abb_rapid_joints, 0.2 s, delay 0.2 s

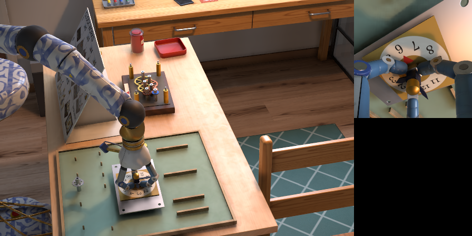R joints 45 71 7 50 -7 60 -70, 526 -418 33, 0 1 -100, 85 52 1, 19, tips 0 -18 132, 14 8 132, -16 9 132. Torso joints 582. Base. Camera 427 -1663 1183, 14 79 -59, 98 -19 -2
MoveAbsJ [44.9,71.0,7.1,49.9,-7.3,59.6,-70.4], vmax, fine, tool0;
g_MoveTo 19.1;
Set_thumb [0.0,-18.0,132.3];
Set_index [13.7,8.0,132.0];
Set_middle [-16.5,9.0,132.5];
Set_torso [581.8];
Set_base [0.0,0.0,0.0];

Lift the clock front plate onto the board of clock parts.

MoveAbsJ [44.9,73.4,6.9,49.0,-7.5,58.0,-70.4], vmax, fine, tool0;
g_MoveTo 4.4;
Set_thumb [0.0,-8.9,126.3];
Set_index [1.1,2.1,123.6];
Set_middle [-2.2,0.4,122.2];
